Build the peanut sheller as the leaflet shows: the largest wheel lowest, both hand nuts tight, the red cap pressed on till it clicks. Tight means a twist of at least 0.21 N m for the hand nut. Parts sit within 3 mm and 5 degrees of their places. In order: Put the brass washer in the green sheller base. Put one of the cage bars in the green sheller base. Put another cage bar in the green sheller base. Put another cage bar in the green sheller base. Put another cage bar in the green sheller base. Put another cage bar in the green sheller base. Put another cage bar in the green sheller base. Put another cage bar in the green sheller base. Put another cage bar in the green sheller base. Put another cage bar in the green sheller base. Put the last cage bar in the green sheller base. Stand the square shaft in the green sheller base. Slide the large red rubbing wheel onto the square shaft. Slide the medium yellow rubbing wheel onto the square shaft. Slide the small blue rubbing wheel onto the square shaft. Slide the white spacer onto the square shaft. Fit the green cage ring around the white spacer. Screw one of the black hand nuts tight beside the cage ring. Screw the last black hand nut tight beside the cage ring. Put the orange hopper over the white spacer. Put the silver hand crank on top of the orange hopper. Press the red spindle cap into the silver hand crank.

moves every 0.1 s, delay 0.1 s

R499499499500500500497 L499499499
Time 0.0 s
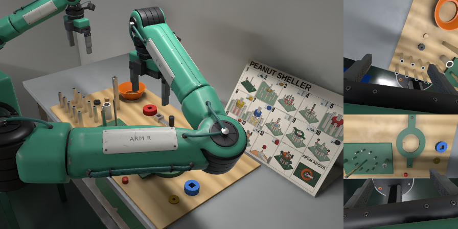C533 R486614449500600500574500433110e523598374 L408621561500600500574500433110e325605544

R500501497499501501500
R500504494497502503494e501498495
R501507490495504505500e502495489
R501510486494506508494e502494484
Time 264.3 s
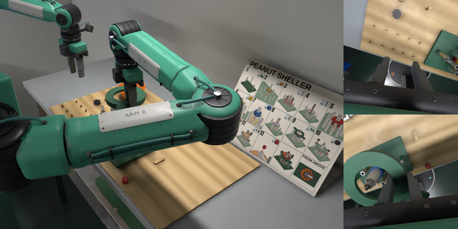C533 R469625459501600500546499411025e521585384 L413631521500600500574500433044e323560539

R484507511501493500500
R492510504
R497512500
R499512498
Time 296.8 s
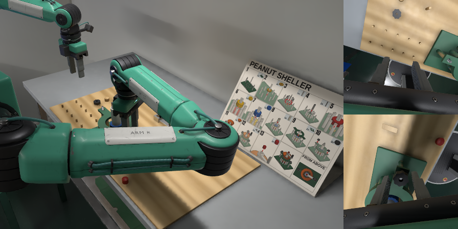C533 R469649456500600500460500408042e522605381 L413631521500600500574500433044e323560539

R499499499500500500496
hold
R500500500500500500496
hold
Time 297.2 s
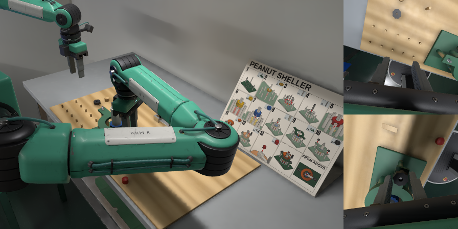C533 R469649456500600500460500408034e522605381 L413631521500600500574500433044e323560539

R499499499500500500496
hold
R500499499500500500496
hold
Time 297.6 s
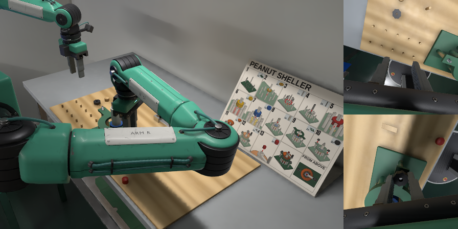C533 R469649456500600500460500408027e522605381 L413631521500600500574500433044e323560539

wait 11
R499499499
hold
hold
hold
hold
hold
hold
hold
R499499499500507500500
R499499499500519500500
R499499499500528500500
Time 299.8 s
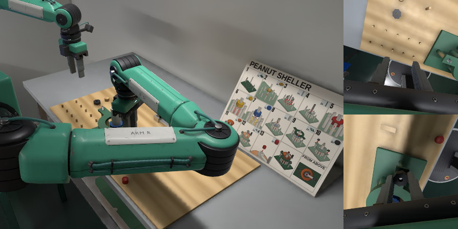C533 R469649456500600500453500412027e522605381 L413631521500600500574500433044e323560539

R499499499500531500500
R499499499500531500500
R499499499500531500500
R499499499500531500500
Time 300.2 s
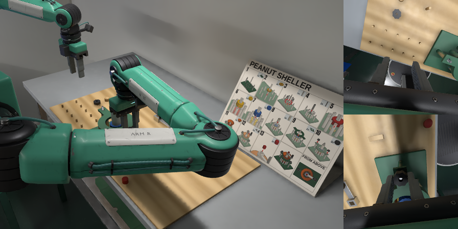C533 R469649456500600500422500437027e522606381 L413631521500600500574500433044e323560539

R499499500500531500500
R499499500500531500500
R500499499500531500500
R500499499500531500500
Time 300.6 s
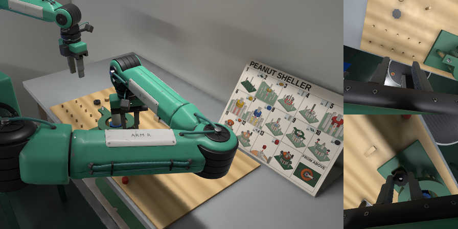C533 R469649456500600500401500484027e521607381 L413631521500600500574500433044e323560539

R500499499500531500500
R500499499500524500500
R500499499500512500500
hold
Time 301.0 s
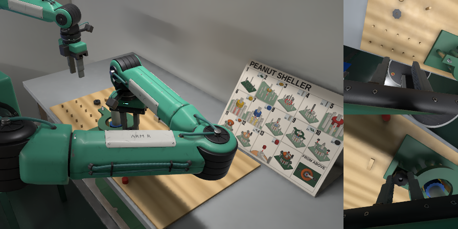C533 R469649456500600500403500523027e521608381 L413631521500600500574500433044e323560539

hold
R500499499500500500515e498511501
hold
hold
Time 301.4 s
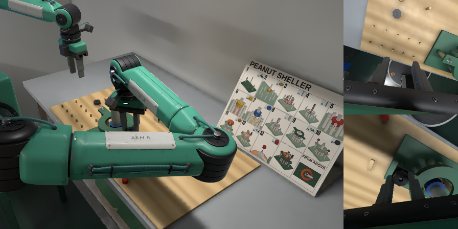C533 R469649456500600500403500524040e521610381 L413631521500600500574500433044e323560539

hold
hold
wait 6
R499499499501500500496
hold
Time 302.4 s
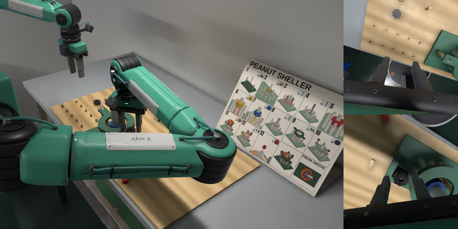C533 R469649456500600500403500524040e521611381 L413631521500600500574500433044e323560539

R500499499500500500496
hold
R499499499500500500496
hold
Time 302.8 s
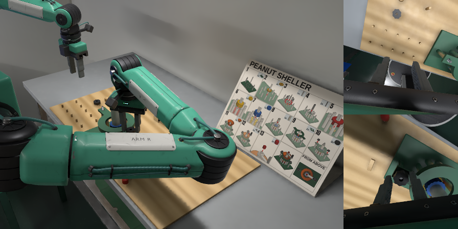C533 R469649456500600500403500524034e521611381 L413631521500600500574500433044e323560539

R499499499500500500496
hold
R500500499500500500496
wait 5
R500499499
hold
hold
hold
